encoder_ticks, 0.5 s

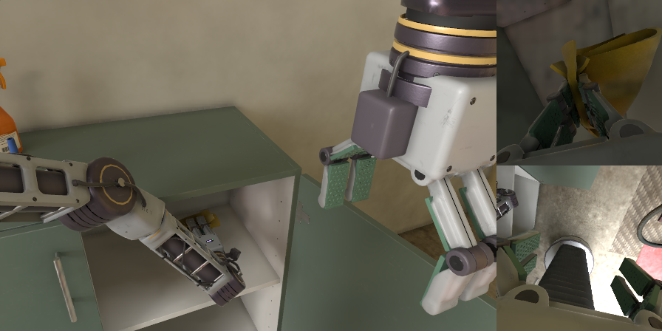R joints 115 19 -90 89 113 -98 72, 507 29 1100, 0 0 -100, 0 -100 0, 112. L joints 57 35 -124 43 26 -93 55, 529 680 617, 1 100 1, -1 1 -100, 10. Torso joints 245. Camera 298 -136 1306, 37 78 -50, 91 -41 4
3353,2260,1026,3061,3337,930,2868,112,2698,2449,639,2541,2349,992,2675,10,245

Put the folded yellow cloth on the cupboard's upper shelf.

3353,2261,1027,3061,3337,930,2868,112,2638,2402,674,2403,2359,1098,2654,6,245
